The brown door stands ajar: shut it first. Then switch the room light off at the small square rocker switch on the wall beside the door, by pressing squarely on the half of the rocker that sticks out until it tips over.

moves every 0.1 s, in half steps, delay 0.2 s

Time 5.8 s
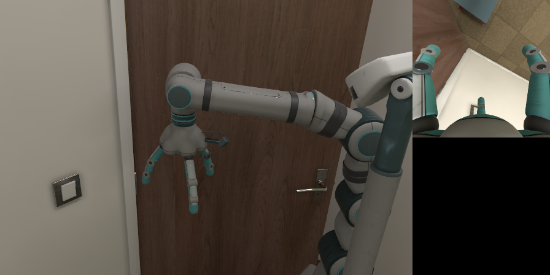C525 R490631454500600500433500426184t500394679i591553679m409553679e594581434

hold
Rt500509504i496498502m504498502
Rt500545512i478490509m521488509
Rt500584508i454478512m544474512
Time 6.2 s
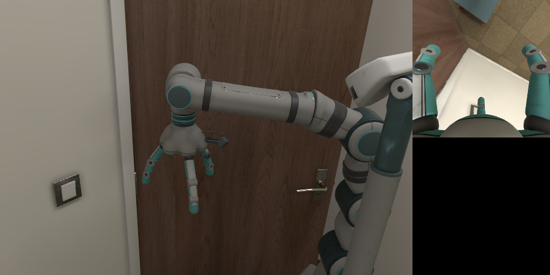C525 R490631454500600500433500426183t500401682i589551680m411551680e594581434

Rt500609486i442472509m555467509
Rt500591470i449474502m549471502
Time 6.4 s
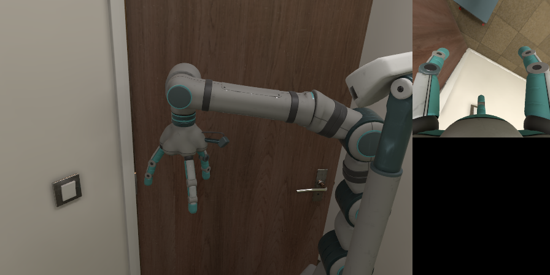C525 R490631454500600500433500426103t500460691i561538690m438536690e594581434

Rt500551475i469484498m529483498
Ri490495499m509495499
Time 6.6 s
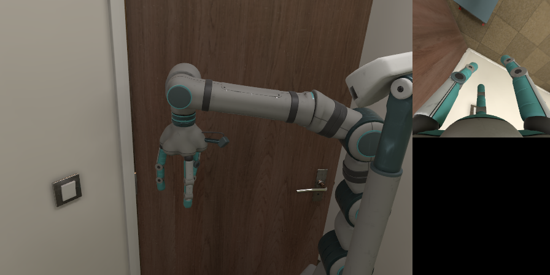C525 R490631454500600500433500426045t500512675i535525692m463521692e594581434

Rt500505496i498499499m501499499
Rt500497502i492493489m505498490
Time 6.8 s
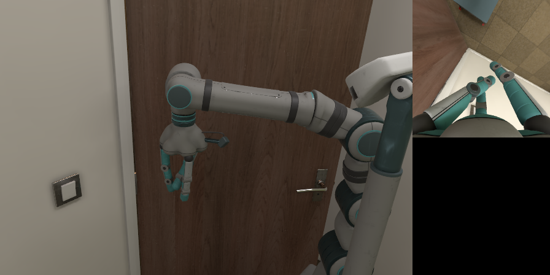C525 R490631454500600500433500426041t500530663i523519690m473515690e594581434

Rt500485510i496493469m507497469
Rt500475514i504497449m500501449
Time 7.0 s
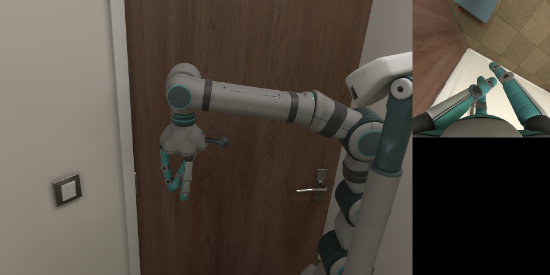C525 R490631454500600500433500426035t500530663i519516688m476513688e594581434

Rt500477511i508501459m493504456
Rt500485508i507504476
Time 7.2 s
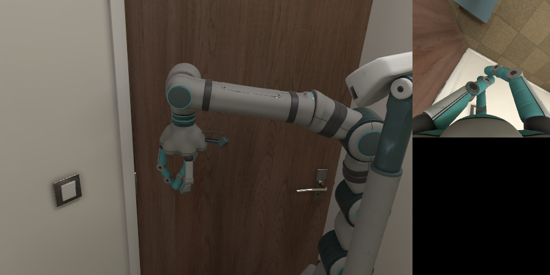C525 R490631454500600500433500426019t500519670i517509660m483509659e594581434

Rt500491504i506503494
Ri504503496m498501497
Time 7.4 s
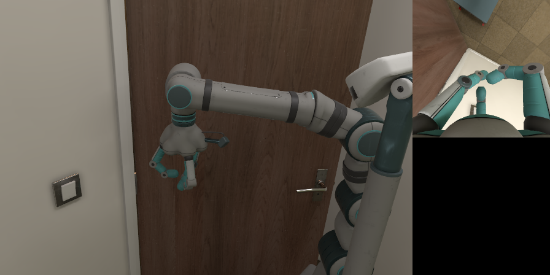C525 R490631454500600500433500426017t500505677i521512637m477513635e594581434

Ri502502496
R516498514502502499500t500499500i501501497
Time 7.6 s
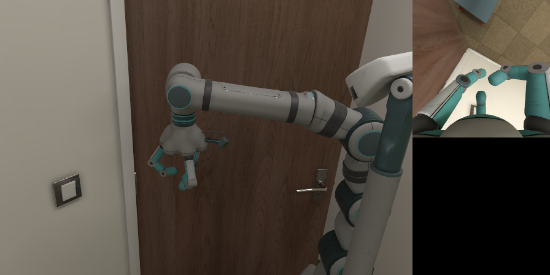C525 R490631454500600500433500426018t500501679i524514635m476514633e594581434

R541496539504502501500
R564494556506504500500
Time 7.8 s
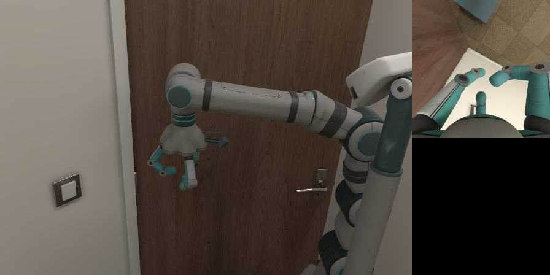C525 R492631455500600501432501427019t500500679i525515632m475514632e595581434

R578494562508504500500
R583494565510504499500
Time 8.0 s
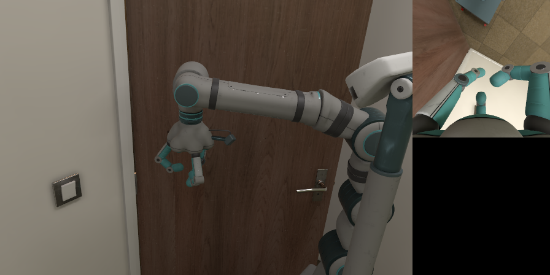C525 R499630461500600503431502427019t500500679i525515632m475514632e601581434

R586494567510506497500
R586494568510506497500
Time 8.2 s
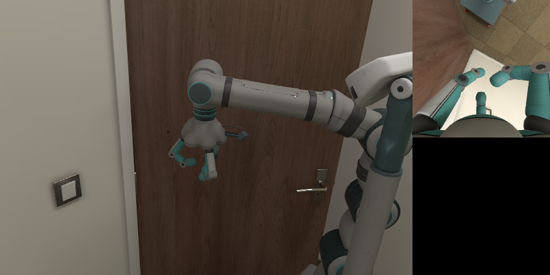C525 R508630469499600506430504429019t500500679i525515632m475514632e608581433

R584494569510504497500
R584494569512504497500
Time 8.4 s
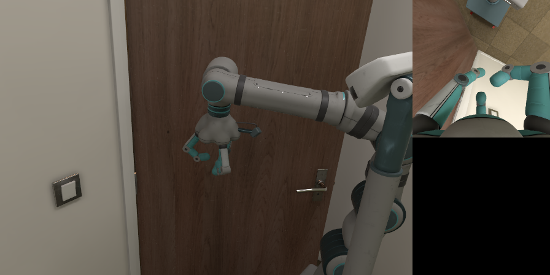C525 R519629478500600510428506431019t500500679i525515632m475514632e614582431

R585494571512506497500
R585492571510506497500
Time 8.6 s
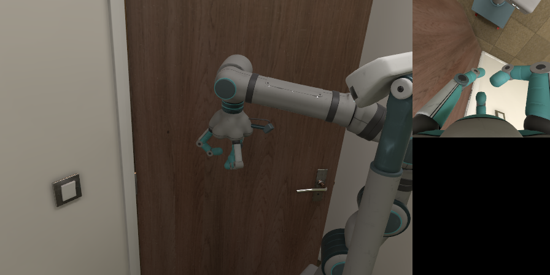C525 R529629486500599513427509432019t500500679i525515632m475514632e619583428

R583496571510506497500
R582496569512506499500
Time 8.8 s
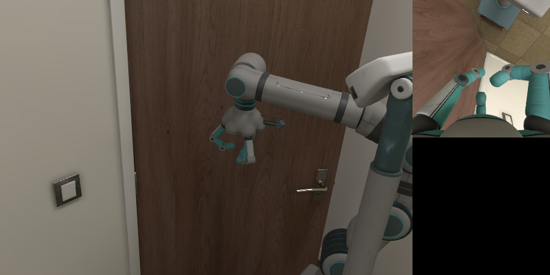C525 R536628492501599515426511433019t500500679i525515632m475514632e622584424

R580496570512504497500
R578496570510504497500
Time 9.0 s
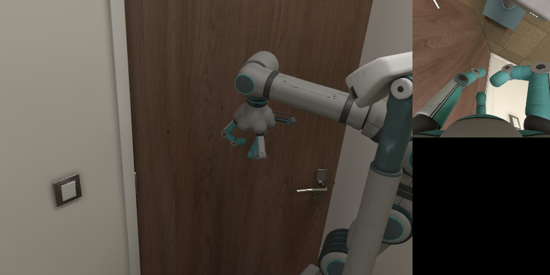C525 R547628502501598520424513436019t500500679i525515632m475514632e624585420

R576496571510506497500
R575494571512506497500
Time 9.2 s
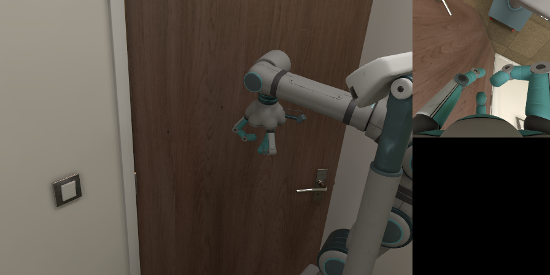C525 R553628508501598521424515437019t500500679i525515632m475514632e623586416

R571496574512506497500
R565496576512506497500
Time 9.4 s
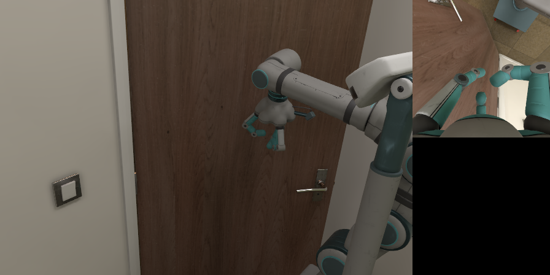C525 R561627516502597525422517439019t500500679i525515632m475514632e620586414

R557496576512506497500
R541498570510504499500
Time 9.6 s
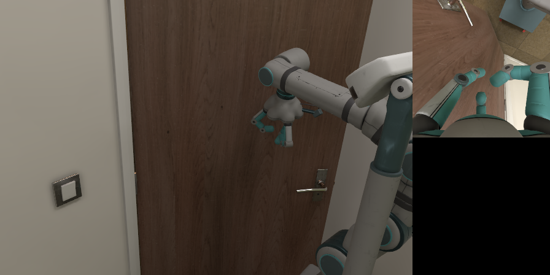C525 R570626527503596529421520442019t500500679i525515632m475514632e616585413

R524498562510504499500
R509498551514508498500
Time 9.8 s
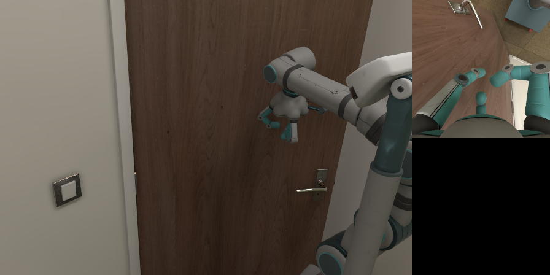C525 R574626532503595531420521443019t500500679i525515632m475514632e613584414

R499500544521512501500
R495500545526514506500
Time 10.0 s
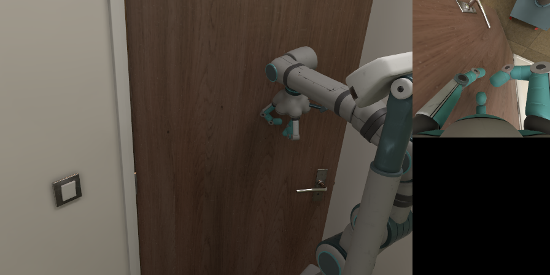C525 R575626540504593537418524448019t500500679i525515632m475514632e611584416

R493502551529514507500m499500500
R492502566528512511500
